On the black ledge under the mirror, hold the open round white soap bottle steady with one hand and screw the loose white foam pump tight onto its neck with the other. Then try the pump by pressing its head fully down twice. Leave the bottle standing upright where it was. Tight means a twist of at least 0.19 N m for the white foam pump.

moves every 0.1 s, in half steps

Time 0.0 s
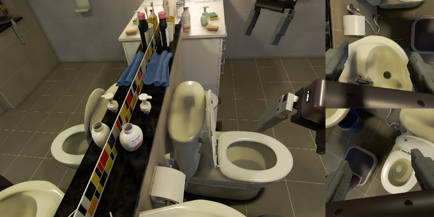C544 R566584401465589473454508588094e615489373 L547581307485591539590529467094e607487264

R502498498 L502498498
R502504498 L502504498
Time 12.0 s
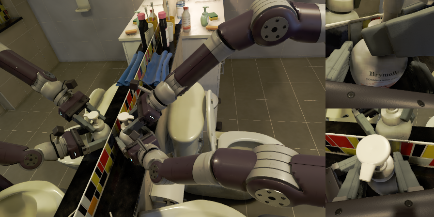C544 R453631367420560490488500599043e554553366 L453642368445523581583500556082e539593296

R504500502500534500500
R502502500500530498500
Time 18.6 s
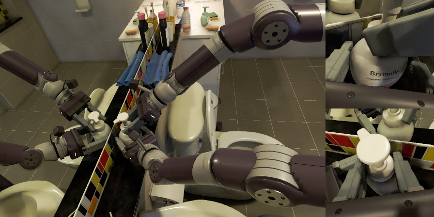C544 R453631367420559488486500599043e555556367 L453642368445523580582500557082e539593296

R502504504502548498500
R504504502500544496500
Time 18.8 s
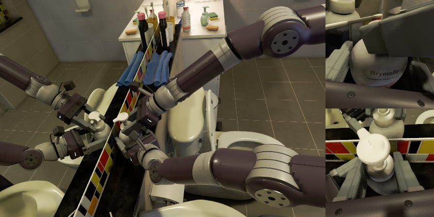C544 R453631367420559502503500600043e558559362 L453642368445523580583500557082e539593296

R506506499500542496500
R506506499500546498500
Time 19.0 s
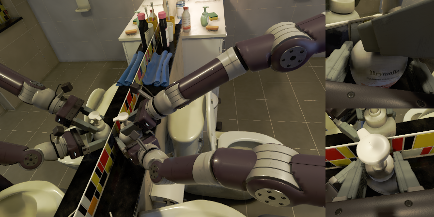C544 R453631367421560515519500598043e562566358 L453642368445523580583500556082e539593296

R506504499498550498500e496556460
R504504500498538498500
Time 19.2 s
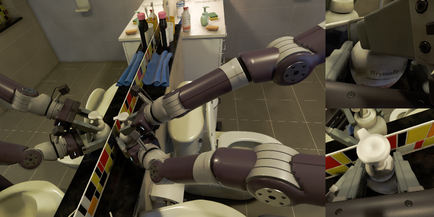C544 R453631368425560530536499593043e563573353 L454642368445523581583500556082e539592296

hold
hold
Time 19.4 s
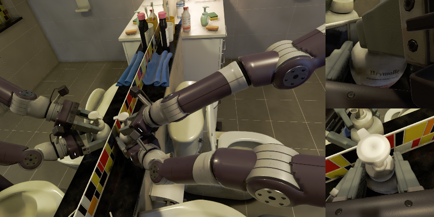C544 R453631368426560532539499592043e562574352 L454642368446523581583500556082e539592296

hold
R502502498498488500518e501484508
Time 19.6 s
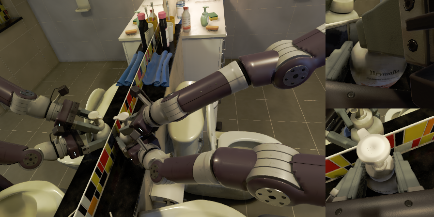C544 R453631368426560531538500592043e562574352 L454642368445523580583500556082e539592296

R502500496500474500500
R500498496500456498500
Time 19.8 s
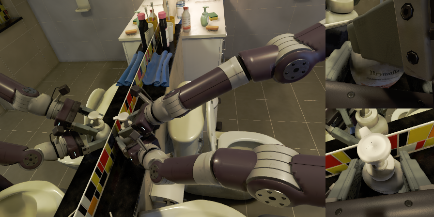C544 R453631367423560522527499596061e562571354 L454642368445523581583500556082e539593296

R500498498500442498500
R498492498500434502500
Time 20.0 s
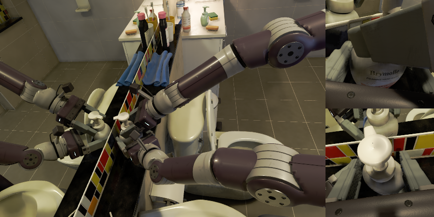C544 R453631367420560505505499600061e560564358 L454642368445523580583500556082e539592296

R500492496500424502500
R507496491498414500500e464496578
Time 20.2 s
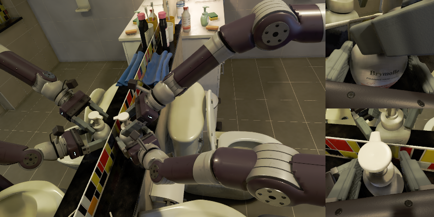C544 R452630367421559482477499597061e554556365 L454642368445523580583500556082e539592296

R515502488498412498500e478554573
R513502494500418498500
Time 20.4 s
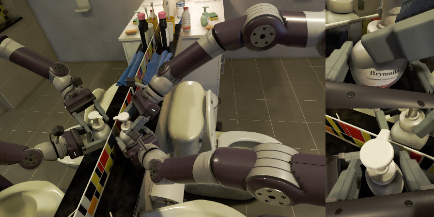C544 R453630365431559459448499586061e553560373 L454642368445523580583500556082e539592296

R512502499500432498496
R514506500500460498500
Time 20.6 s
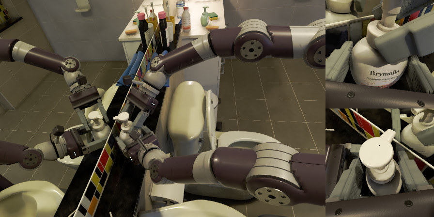C544 R454631366442560445431500572057e550571378 L454642368445523580583500556082e539592296

R512502499500486500480
R504498498500500500500
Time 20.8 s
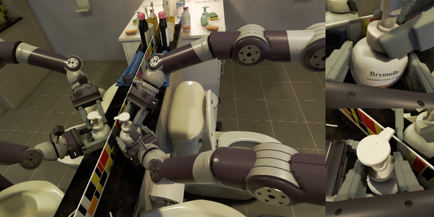C544 R454631366443560444429500571043e550575379 L454642368445523580583501556082e539592296

R500498496500512500500
R498500496498532500500
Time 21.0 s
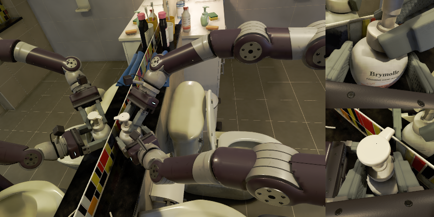C544 R454631366440560447434500575042e551573378 L453642368445523580583500556082e539592296

R496500498498552500493
R496500500500570500500
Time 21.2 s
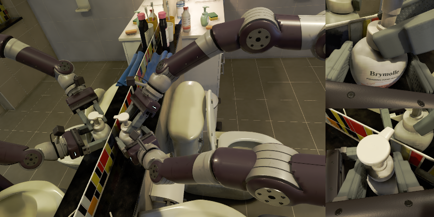C544 R453631366429559461452501588042e552563375 L453642368445523580583500556082e539592296

R496500502500578500504
R500502502502568498500
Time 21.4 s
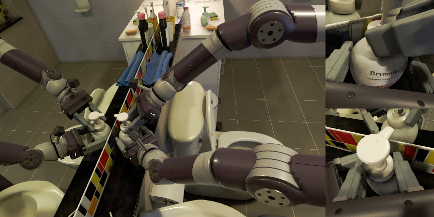C544 R453631367421559483479500598042e554557369 L453642368445523580582500557082e539593296

R502502502502552498500
R502504502500544498500
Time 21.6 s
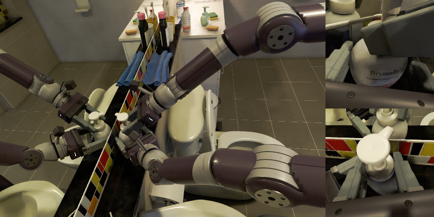C544 R453631367420559497496500600042e557557363 L453642368445523580582500557082e539593296

R504504502500540498500
R506506499500540498500
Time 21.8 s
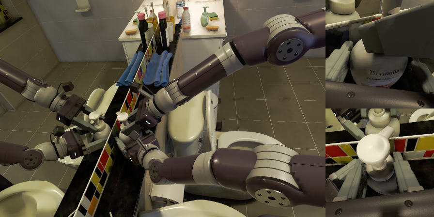C544 R453631367420560509511500599042e560563359 L453642368445523580583500556082e539593296

R506506499500546498500
R504504500498550498500e496558462
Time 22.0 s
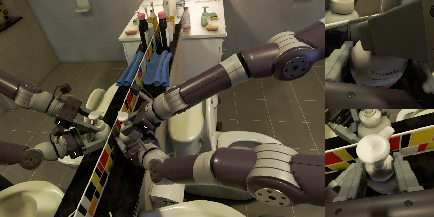C544 R453631368423560523528499596042e563571355 L454642368445523580583500556082e539592296

R504504500498536498500
R504504500498516500500
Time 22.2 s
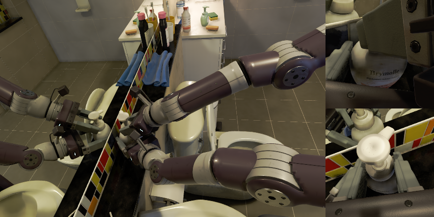C544 R453631368426560532539499592042e562575352 L454642368445523581583500556082e539592296

hold
hold
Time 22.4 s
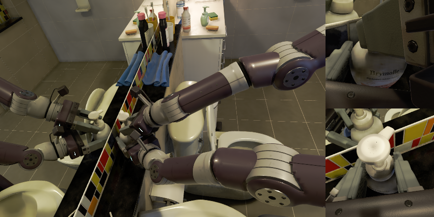C544 R454631368426559532539500592042e562575352 L454642368445523581583501556082e539592296

R502502498498488498518
R500500496500474498500e496462521 Le498502500
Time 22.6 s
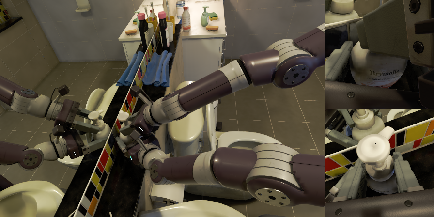C544 R454631368425560527534500594057e563574353 L454642368445523580583501556082e539592296

R500500496500458498500
R498496496500446500500
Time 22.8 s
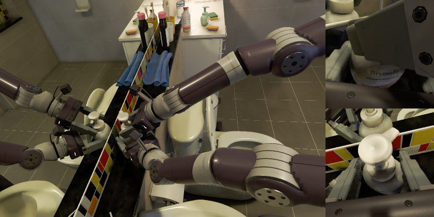C544 R453631367422561515518499598060e562568356 L454642368445523581583500556082e539592296

R500496500500442502500
R502492498500432502500
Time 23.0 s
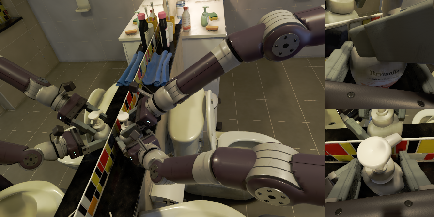C544 R452631367420560498496499600060e558561361 L454642368445523580583500556082e539592296

R505494491498420500500e464478572
R511500489498416498507
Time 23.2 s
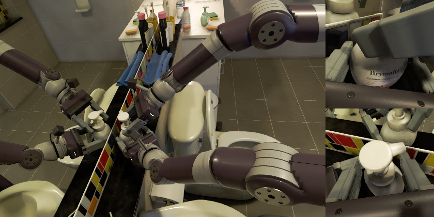C544 R453630366424559474467499594063e554556368 L454642368445523580583500556082e539592296

R512504497500424498500
R504500500500430500500
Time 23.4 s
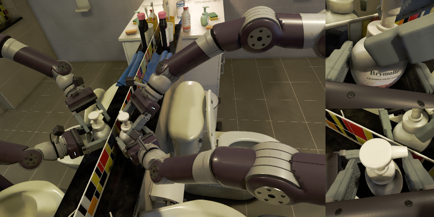C544 R453630366434560455443499582067e552562374 L454642368445524580583501556082e539591296

R508502501500446498489
R516504498500472498500
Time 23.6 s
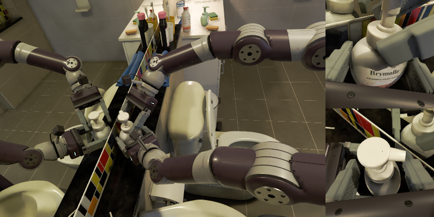C544 R454631366443561444430500572057e550574378 L453642368445524580583500556082e539591296

R513500494500492500470
R506498495500502500500
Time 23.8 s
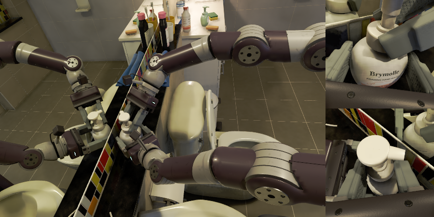C544 R454631366443560444429500571043e550575379 L454642368445523580583501556082e539592296

R500500496498516500500
R498500498498536500500
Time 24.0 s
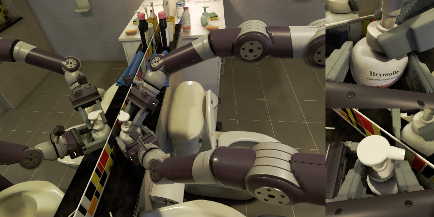C544 R454631366439560448435500576043e551572378 L453642368445524580583501556082e539592296

R496500498500556500492
R496500498500574500500
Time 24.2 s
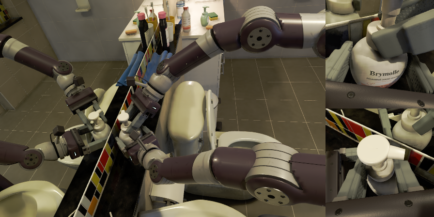C544 R453631366428559463455500589043e552562375 L453642368445523580582500557082e539592296

R498500502500580500500
R502502502500566498500
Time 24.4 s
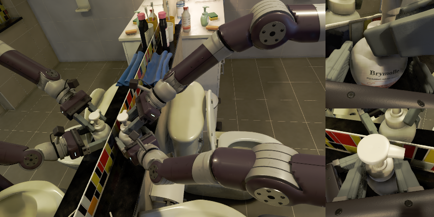C544 R453631367421559486482500598042e555557368 L453642368445523580582500557082e539592296

R502502502500550498500
R502504502500542498500
